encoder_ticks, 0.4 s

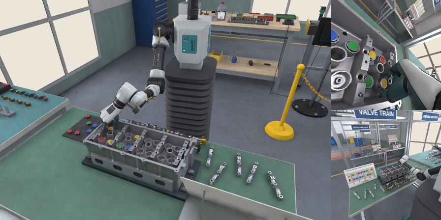R joints 36 -3 77 -35 -86 24, 575 -310 131, -16 -24 -96, 82 -57 0, 13, tips 16 27 124, 16 64 125, 6 45 63, -10 43 56, -22 42 51. Torso joints 365. Base. Camera 1360 218 853, -79 -23 -57, -27 96 -3
2457,2019,2919,1652,1065,2324,13,16,27,124,16,64,125,6,45,63,-10,43,56,-22,42,51,365,0,0,2048

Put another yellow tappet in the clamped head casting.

2457,2019,2919,1653,1065,2324,19,16,22,124,15,69,126,6,45,63,-10,43,56,-21,42,51,365,0,0,2048
